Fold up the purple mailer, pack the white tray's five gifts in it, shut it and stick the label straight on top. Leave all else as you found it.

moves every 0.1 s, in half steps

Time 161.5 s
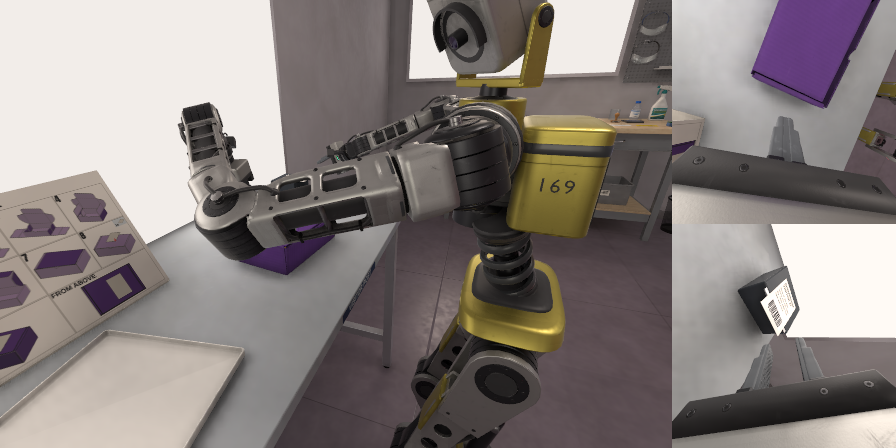C523 R481581572430544556466410527033e584527524 L441571427511597521595496469000e463543355

R475536497520494527500e498584493
R475534497520492527496e496592488
R473530503518490524500
R470524506516488519496
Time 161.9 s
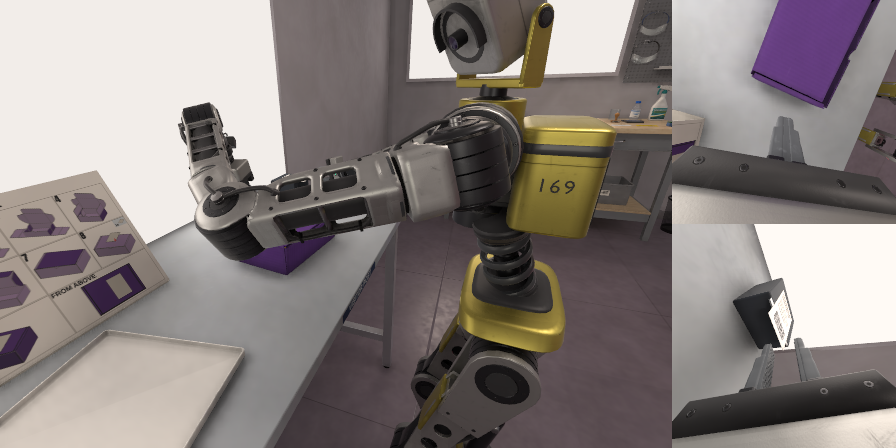C523 R475588572420522555482402513026e583545522 L441571427511597521595496469000e463543355

R467516507510486513500
R467508509505484508500
R470506512502486505500
R473510513501490503500e464518488
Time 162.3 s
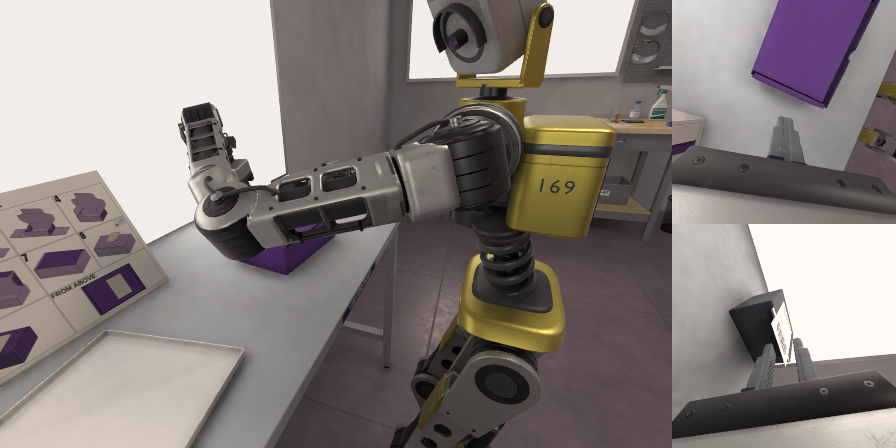C523 R469590575413516548487401508026e577555518 L441571427511597521595496469000e463543355

R473508513503492503500
R477502510503494503503
R485500505500496500500
R493498502500498500495
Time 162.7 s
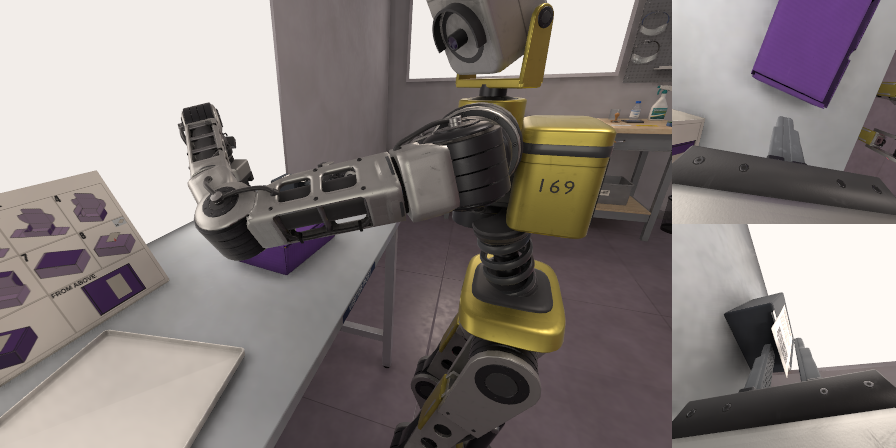C523 R465591576411514544487401506029e569554517 L441571427511597521595496469000e463543355

hold
hold
R500500500500500500476
R500500500
